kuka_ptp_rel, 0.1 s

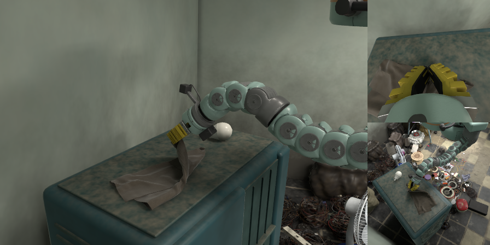R joints 88 22 -14 13 -5 -24 170, 495 -565 88, 40 -62 -67, -84 -54 -1, 0. Torso joints 605. Camera 867 180 427, -44 -83 -34, -88 47 0

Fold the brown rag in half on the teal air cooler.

PTP_REL {A1 0.50, A2 -0.37, A3 -0.11, A4 0.91, A5 0.64, A6 -0.80, A7 0.22}
GRIP(0.6)
